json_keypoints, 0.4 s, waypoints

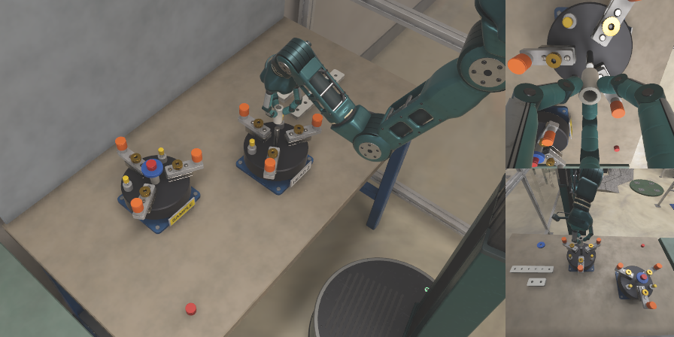R 501 -41 233, 0 0 -100, -75 67 0, 18, tips 0 -18 152, 16 9 152, -14 8 152. Camera 120 824 1221, 28 -53 -80, -88 -47 1
{"arm": {"points": [501.3, -41.1, 353.4, 515.4, -53.8, 233.4, 486.8, -28.2, 233.4], "thumb": [0.0, -17.7, 152.2], "index": [15.8, 9.1, 152.0], "middle": [-14.3, 8.3, 152.0]}}

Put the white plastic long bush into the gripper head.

{"arm": {"points": [499.8, -40.7, 327.3, 508.5, -48.5, 207.3, 491.0, -32.9, 207.3], "thumb": [0.0, -5.3, 146.3], "index": [-0.3, -0.4, 143.5], "middle": [0.6, -0.7, 143.1]}}
